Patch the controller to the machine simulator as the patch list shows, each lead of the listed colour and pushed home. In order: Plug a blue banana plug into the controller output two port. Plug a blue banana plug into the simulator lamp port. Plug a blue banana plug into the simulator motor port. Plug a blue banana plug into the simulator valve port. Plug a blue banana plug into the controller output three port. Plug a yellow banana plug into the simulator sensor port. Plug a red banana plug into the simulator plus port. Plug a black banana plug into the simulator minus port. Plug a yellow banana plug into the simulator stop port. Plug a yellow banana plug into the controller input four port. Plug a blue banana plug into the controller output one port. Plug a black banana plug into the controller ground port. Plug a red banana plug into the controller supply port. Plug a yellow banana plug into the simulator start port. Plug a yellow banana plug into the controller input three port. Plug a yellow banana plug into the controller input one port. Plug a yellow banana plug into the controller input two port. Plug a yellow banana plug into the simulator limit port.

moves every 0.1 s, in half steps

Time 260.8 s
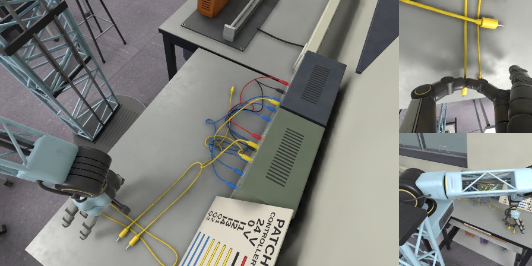C562 R433673280478597499443486419000t500489659i530602674m500508662r470607670e370524303

R499496521500498500500i500498501r500495503
R498492542500494500500i500496502r500494503
R501490568500492500500i500497501e498476501
R504490586500490500500e501480502
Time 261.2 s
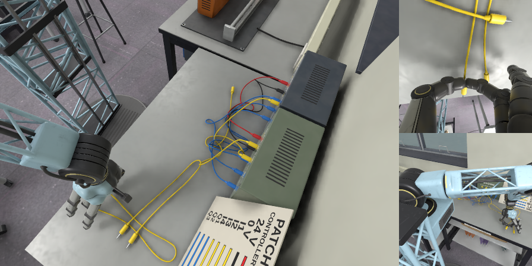C562 R433672288478598498446486417000t500489659i530599675m500508662r470600674e370520303

R512490598501480502500i500498501r500496502e517476502
R522490605501470502500i500497501r500496502e534480501
R533492606501464502500i500496501e547486501
R539496604501462502500e555490502
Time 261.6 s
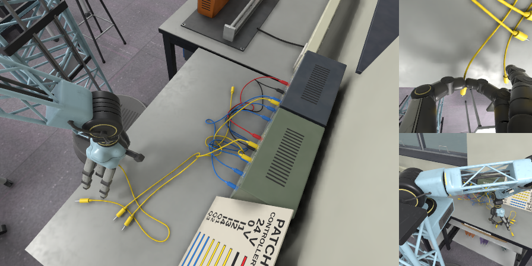C562 R438670310479597493464485408000t500489659i530595676m500508662r470596676e377516303

R544498600503462500500t500510493m500484490e562496504
R552496597502462499500t500511492m500482488e566502506
R553496596500462500500t500512492m500480487e577508510
R554498597500462500500t500514491m500478485r500499500e585510514
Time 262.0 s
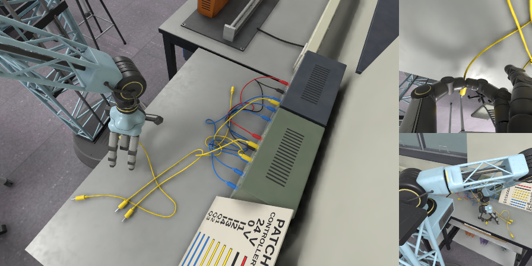C562 R449669332481597487492486401000t500489659i530594676m500508662r470595676e392516305

R554498597502462499500t500513491m500479486e582512517
R552496597503462500500t500511493i500499501m500483489r500498500e582512519
R550496595501462502500t500512492i500500501m500481487e588510524
R553494596500460500500t500514491m500479485r500501500e589512529
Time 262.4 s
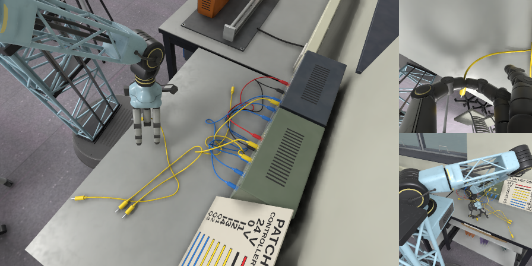C562 R460668353486597483521486403000t500489659i530594676m500507662r470593677e411518309

R553494599500460500500t500515489m500477483r500501500e591514535
R552494597502462499500t500514490m500479485e590512539
R552492594502462499500t500513491i500499500m500480486r500499500e588508543
R552492594500462500500t500511493m500483489e589508547
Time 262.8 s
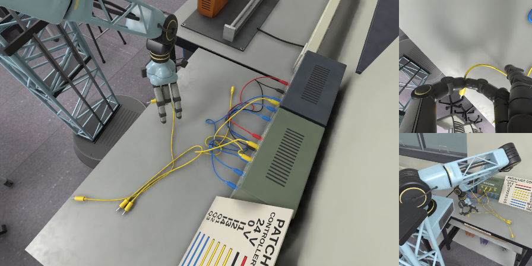C562 R472667374492598480549486414000t500489659i530594677m500507662r470594677e431520318

R552490594501460502500t500510493i500499500m500484489r500499500e589506554
R555488589502456503500t500511493m500483489e582502555
R562480571502450503500t500510493m500485490e571488554
R566472547501446504500t500511493i500501500m500482489r500501500e559466548
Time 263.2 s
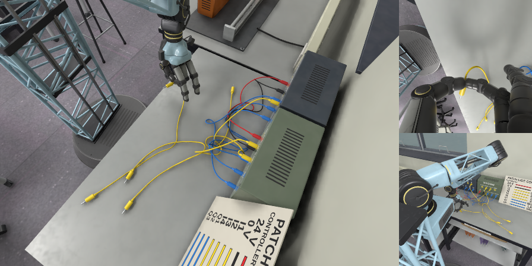C562 R485664393497598478576488436000t500489659i530593677m500508662r470593677e449520329

R566462509501444504500t500512492m500480487e533446532
R564456475501444504500t500514491m500478485e506438513
R557454450502444503500t500515489m500476483e484434500
R548456439501444504500m500476482e474434493
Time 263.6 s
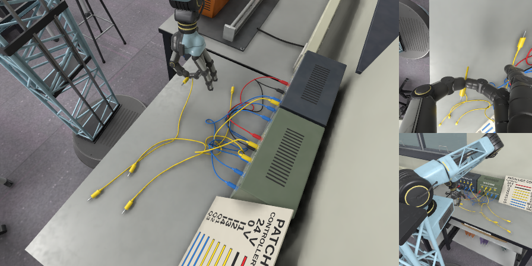C562 R499655389503598479596491473000t500489659i530594677m500507662r470594677e453507334

R545456434500444503500t500516489i500500499e471436492
R543458432500444503500e469440494
R545458431497444502500e468444492
R545462431497444502500i500501500e471456492
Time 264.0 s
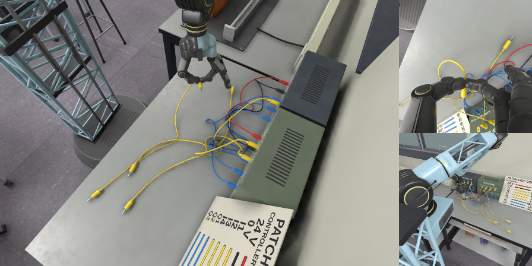C562 R509646375509598480598494517000t500489659i530594676m500507662r470594677e447494333

R546468430497444502500e474464493
R546474430497446502500e484464502
R546484430497446502500e492472506
R548490429496446501500e502470516
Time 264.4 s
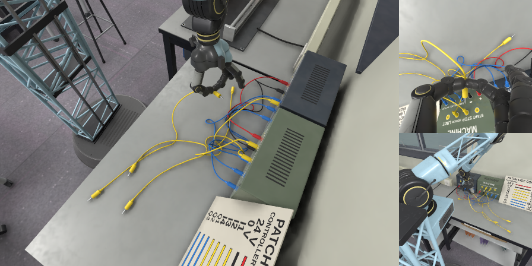C562 R518641362514597483586497551000t500489659i530595676m500507662r470594677e443486333

R548498431497448500500e503484510
R546504436497452500500e494508492
R541510436497454500500e487530477
R541512436496456498500e485542471
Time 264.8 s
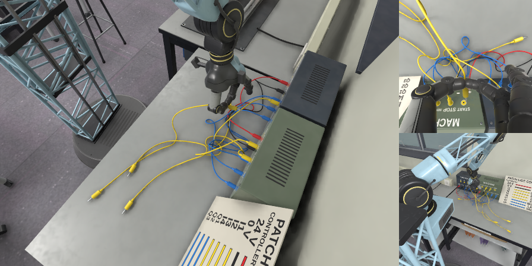C562 R530641345519597488557499582000t500489659i530595676m500507662r470594677e442488332

R541514442499460498500e487542474
R540520453499476498500e505536491
R537524466e516532500
R528528480
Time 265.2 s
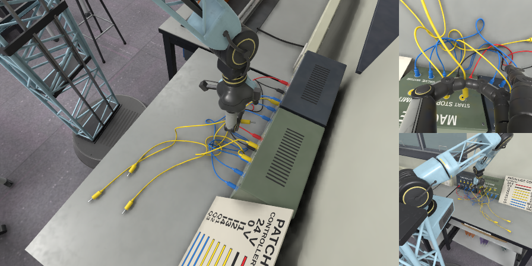C562 R538645335522597491540499592000t500489659i530595676m500507662r470594677e442496328

R518528488
R514524492
R512518493t500512492i500499500m500481487r500499500
R512510496t500509494i500497501m500486491r500497501
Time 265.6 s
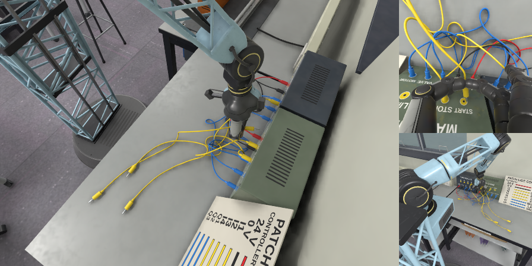C562 R542651332522597491540500592000t500489659i530594676m500507662r470594677e445502329

R508506497t500508495i500498501m500487492r500499500
Ri500499500
Ri500501500r500501500
Rr500502500
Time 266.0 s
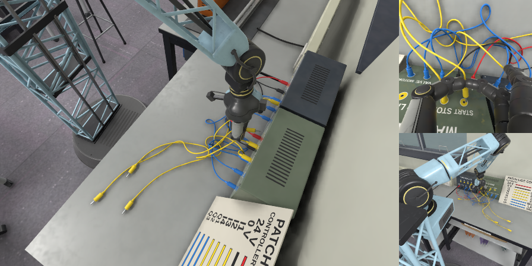C562 R543652332522597491540500592000t500489660i530593677m500508662r470593677e445503329

hold
hold
hold
Ri500501499
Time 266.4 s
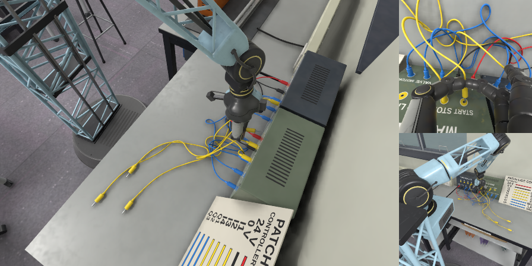C562 R543652332522597491540500592000t500489660i530594677m500508662r470595677e445503329

Rr500500499
hold
hold
R503502498
R509506495
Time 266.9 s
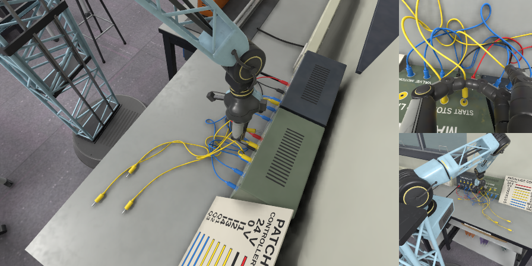C562 R543652332522597491540500592000t500489660i530595676m500508662r470594676e445504329

R511510494
R511508494
R505506496500498500500t500509494m500485491
Rt500510493m500483489
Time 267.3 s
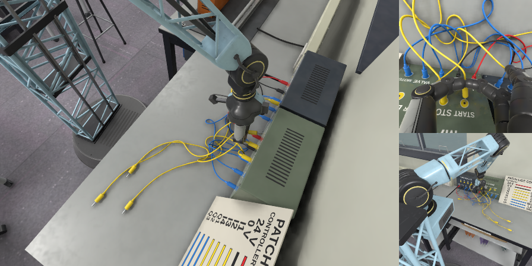C562 R545654331522597491540500592000t500489660i530595676m500508662r470594676e446506329

R502500499t500512492m500481488
Rt500513491m500479486
Rt500515489m500476483
Rt500516489m500476482
hold
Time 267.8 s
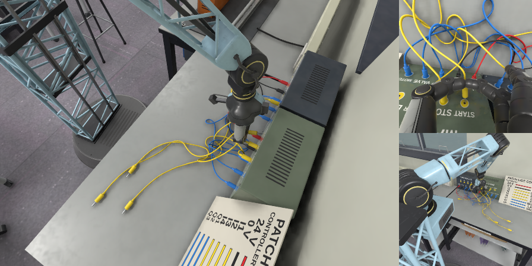C562 R545653331522597491540500592000t500489659i530595676m500507662r470594676e446506329

hold
R503500498
R506498495
R508500494
R511502494
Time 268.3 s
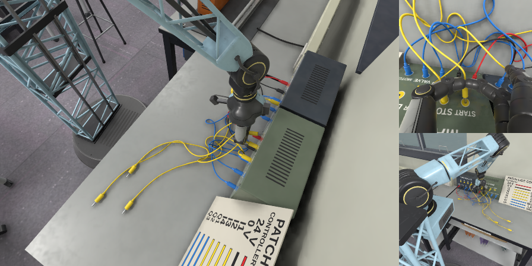C562 R546654330522597491540500592000t500489659i530595676m500507662r470594676e446506329

R512502496
R510496500499498498500
R508492501499498496500
R510490503498498494500e496494498
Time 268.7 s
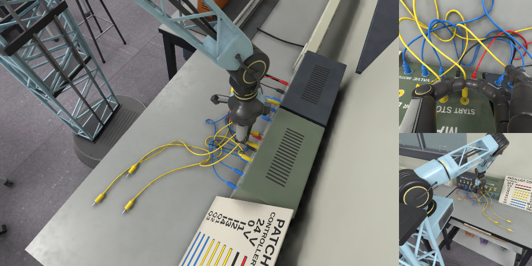C562 R547653330524596490541499591000t500489659i530595676m500507662r470594676e447506330

R508490501e497494500
R508488501498498497500e500488503
R507488502498498494500
R508486504498498494500
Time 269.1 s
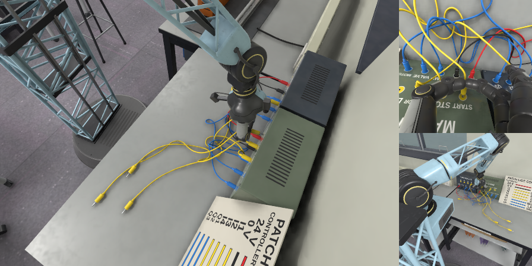C562 R547651331528595488540499592000t500489659i530595676m500507662r470594676e447503330

R508486501498498494500
R510490500
R510496497499500498500
R512500493
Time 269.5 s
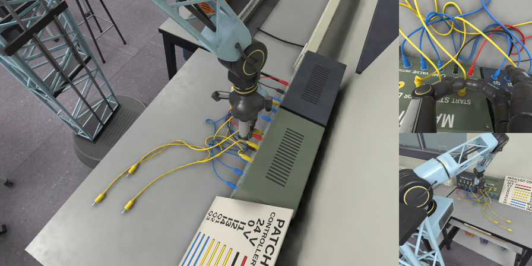C562 R549649331530595488540499592000t500489659i530595676m500507662r470594676e447501331

R512500493
R514498492
R518498491
R518500491
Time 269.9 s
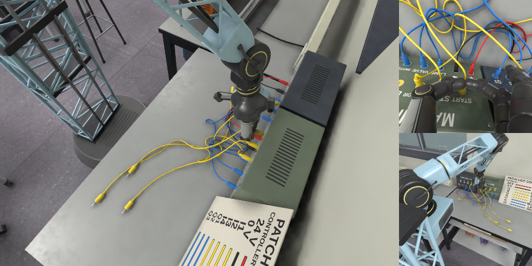C562 R550649330529595488540500592000t500489659i530595676m500507661r470594676e448502331

R517500492
hold
hold
R509498495t500514490i500501500m500477484r500501500
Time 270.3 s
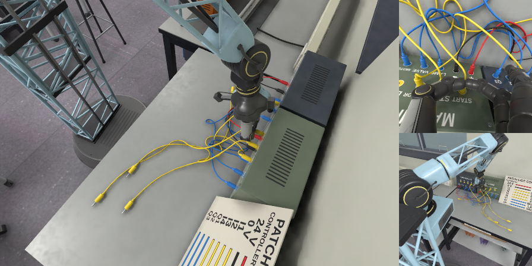C562 R550649330529595487540500592000t500489659i530595676m500507661r470594676e448503331

R505496496t500506494i500510495m500488490r500510495
R503490498t500493497i500517491m500505496r500522488
R505482496t500486500i500525484m500515499r500522487
R505476496t500485501m500516500r500516489
